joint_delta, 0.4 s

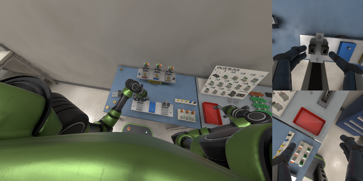R joints 61 2 130 36 -112 95, 315 -556 248, 8 -37 -93, -82 -56 16, 120, tips 0 -69 146, 12 67 147, -12 68 147. L joints -23 -7 119 36 -94 123, 374 24 134, -3 2 -100, 2 -100 -2, 59, tips 0 39 145, 12 -37 147, -12 -37 147. Torso joints 759. Base. Camera 93 10 884, 43 8 -90, 19 -98 0

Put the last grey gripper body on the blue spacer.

R331523449384499224501t500500500i500501500m500501500 L618469681506385600511t500507500i500495500m500495500
